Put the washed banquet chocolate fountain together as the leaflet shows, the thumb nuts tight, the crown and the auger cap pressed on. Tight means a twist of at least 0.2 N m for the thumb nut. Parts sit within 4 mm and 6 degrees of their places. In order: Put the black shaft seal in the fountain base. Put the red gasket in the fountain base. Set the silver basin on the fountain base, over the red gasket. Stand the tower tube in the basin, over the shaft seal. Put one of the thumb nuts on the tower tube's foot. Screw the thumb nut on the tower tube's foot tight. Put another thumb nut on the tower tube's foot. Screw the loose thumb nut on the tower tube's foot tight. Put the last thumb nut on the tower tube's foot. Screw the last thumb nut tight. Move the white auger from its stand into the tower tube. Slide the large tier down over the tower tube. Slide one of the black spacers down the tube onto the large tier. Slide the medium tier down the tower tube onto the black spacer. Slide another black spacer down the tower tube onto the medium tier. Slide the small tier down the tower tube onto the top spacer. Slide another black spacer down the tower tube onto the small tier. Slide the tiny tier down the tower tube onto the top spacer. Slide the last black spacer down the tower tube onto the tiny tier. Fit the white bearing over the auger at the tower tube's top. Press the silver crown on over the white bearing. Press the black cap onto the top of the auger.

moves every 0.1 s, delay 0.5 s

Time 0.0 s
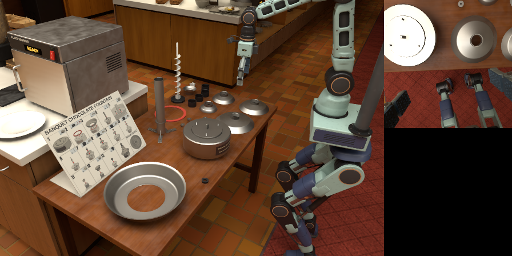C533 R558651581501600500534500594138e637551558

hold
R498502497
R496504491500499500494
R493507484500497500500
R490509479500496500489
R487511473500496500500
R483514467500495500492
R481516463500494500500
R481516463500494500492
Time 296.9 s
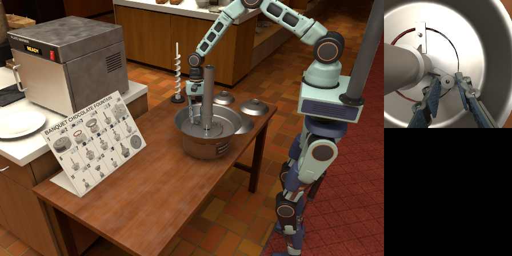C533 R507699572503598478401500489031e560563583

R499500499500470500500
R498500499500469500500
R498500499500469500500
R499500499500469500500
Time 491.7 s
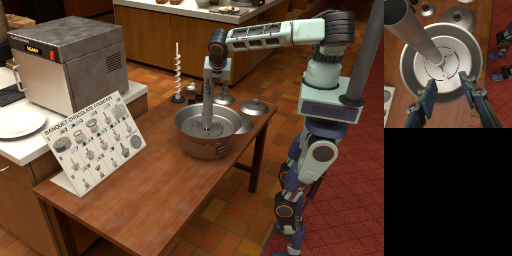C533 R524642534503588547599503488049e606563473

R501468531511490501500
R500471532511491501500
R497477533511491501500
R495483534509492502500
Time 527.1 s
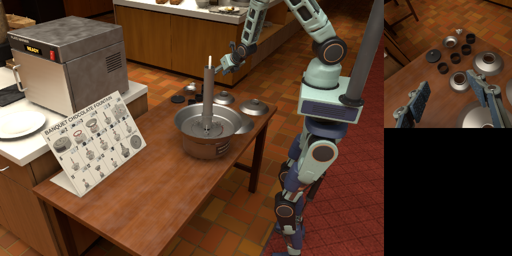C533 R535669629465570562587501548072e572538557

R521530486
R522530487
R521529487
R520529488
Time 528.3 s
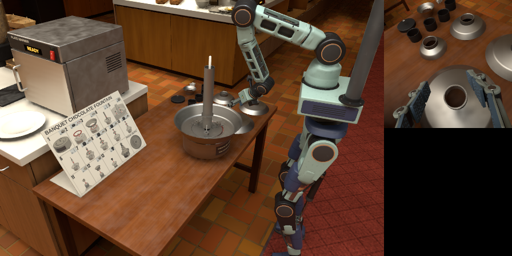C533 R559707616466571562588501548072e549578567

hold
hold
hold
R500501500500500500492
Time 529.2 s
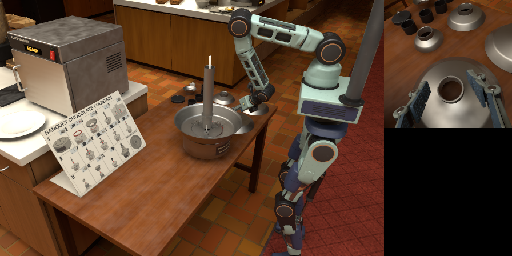C533 R560714615466571561588501548072e547585568

R500506499
R500506499
R500504500
hold
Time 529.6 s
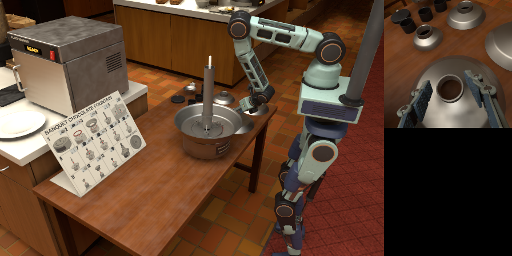C533 R560716615466571561588501548064e546588568

hold
hold
R500500500500500500474
hold
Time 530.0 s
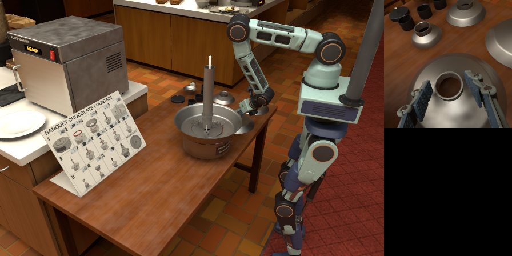C533 R560718615466571561588501548064e546591568

hold
hold
hold
hold
hold
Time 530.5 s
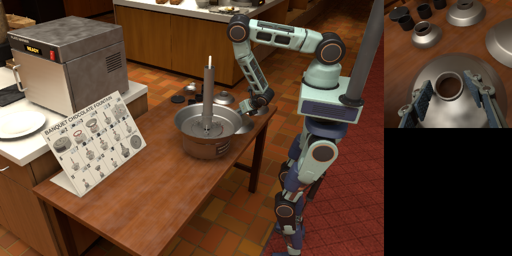C533 R560718615466571561588501548052e546591568

hold
R500499500
R500498500
R500496500
R500494501500500500500
R500493501
R500492500
R501489500
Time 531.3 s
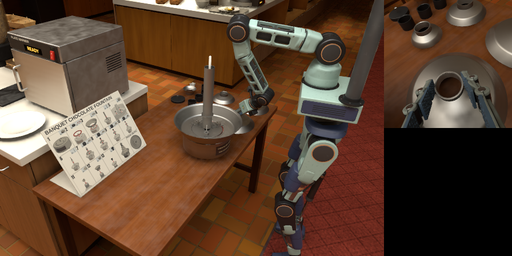C533 R560718615466571561588501548052e546590568

R501488501
R500487502
R500487502
R499485502
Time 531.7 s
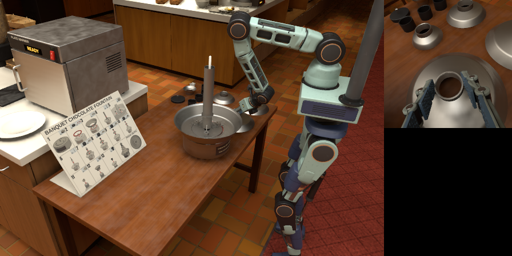C533 R560716615466572561588501548052e547587568

R499485503
R499486502
R499489502
R500492501
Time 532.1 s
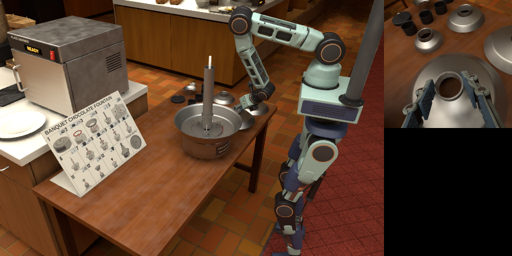C533 R560711616466572561588501548052e548581568

R500493501
hold
hold
hold
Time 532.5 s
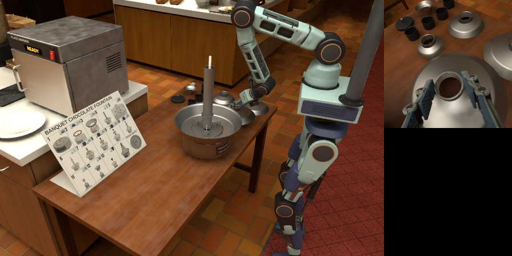C533 R560705617466572561588501548052e550575568

hold
hold
R499497501
R498494502
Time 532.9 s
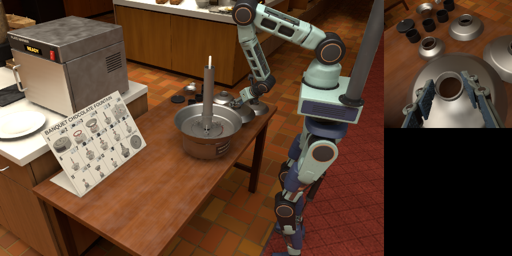C533 R560704617466572561588501548052e551573568

R497491503
R496490504
R494487506
R493485507
R492481508
R491480508
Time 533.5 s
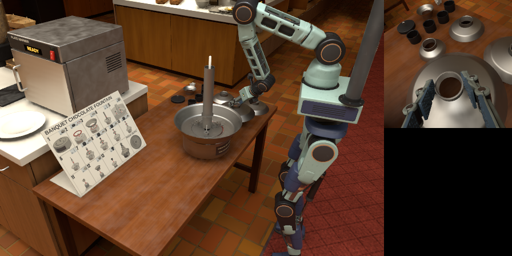C533 R559702618466572561588501548052e552571568

R490479509
R490479510
R490479510501500501500
R490479509
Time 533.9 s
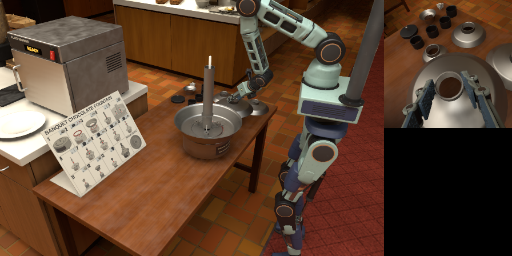C533 R556695621466572561588501548052e555562568

R490478509
R490478509
R490479508500501500500
R490479508500502501500
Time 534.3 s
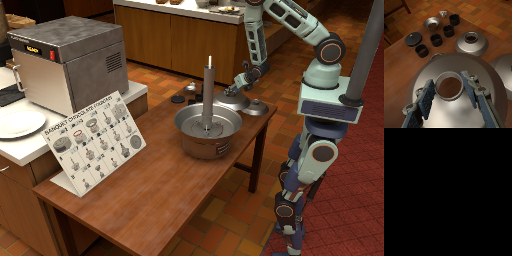C533 R552687625466572561588501548052e561552567

R489479507501502501500
R489478507501502500500
R489478505501503500500
R488478505501504501500
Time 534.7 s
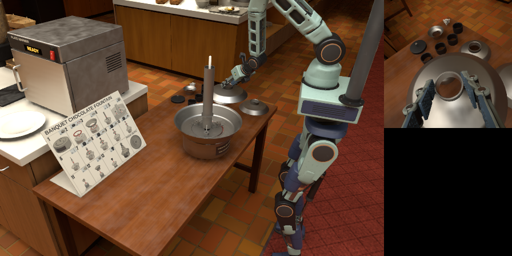C533 R547678629467572561588501547052e568543564

R487478505501504501500
R487478505500504500500
R488478504500504500500
R489479503501504501500
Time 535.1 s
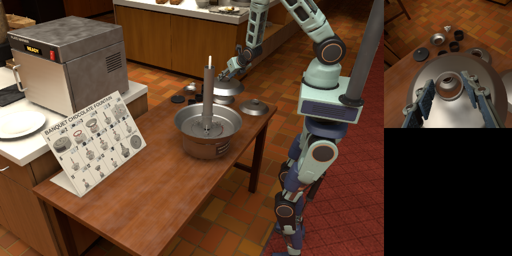C533 R542669633469571563590501544052e574537559

R490479502501504501500
R491479501501504500500
R492478500
R493478499501502500500
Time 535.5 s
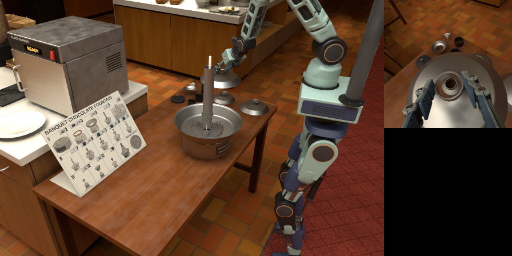C533 R537660635473572564593501538052e576534551

R495478499
R495478497
R497478497
R498479497
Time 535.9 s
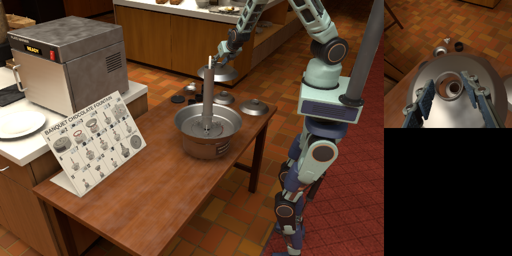C533 R533651635476571566594501533052e577534539

R498479496
R499479496e504505481
R499479497
R499479498
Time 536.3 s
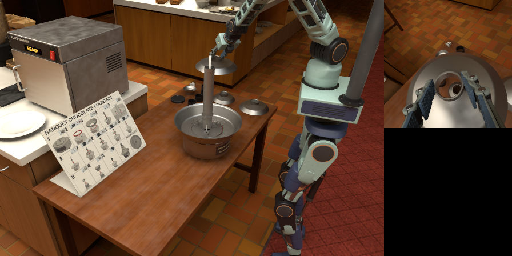C533 R531641634477572566595501532052e577537526

R498479497
R498478495
R498479495
R498479496
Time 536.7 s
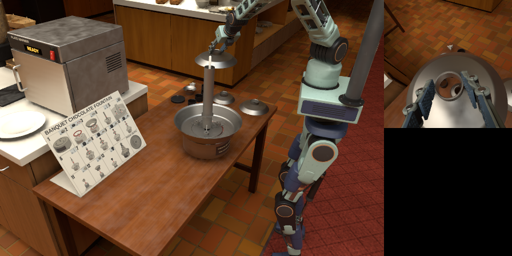C533 R530632633477571566595501532052e579539517

R498479495
R498479492
R498480489
R497480487
